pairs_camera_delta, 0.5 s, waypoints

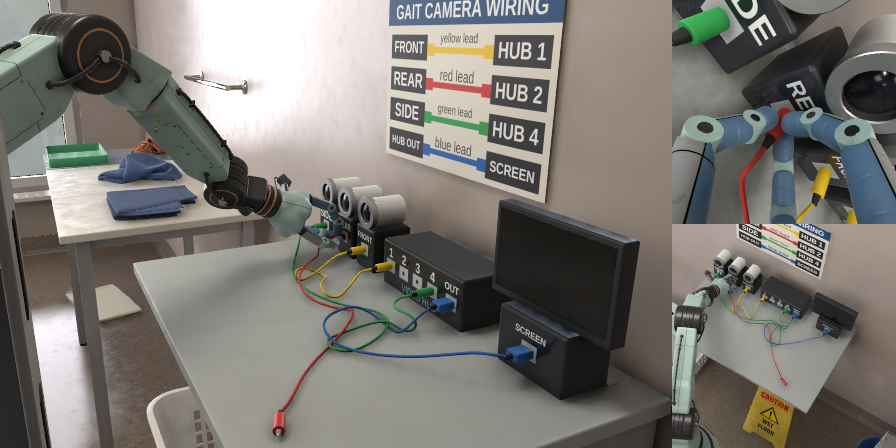R -1 19 1240, 77 37 52, 61 -20 -76, 7, tips 0 -14 146, 6 3 143, -13 7 146. Base. Camera 427, 0 -96 -29

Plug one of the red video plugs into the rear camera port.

position x=-2 y=+2 z=-1 rotation rx=+0.0 ry=+0.1 rz=+0.1 grip=-7 thumb thumb_x=+0 thumb_y=+10 thumb_z=-5 index index_x=-4 index_y=-2 index_z=-2 middle middle_x=+12 middle_y=-8 middle_z=-6 | base forward=+0 left=+0 turn_left=+0.0
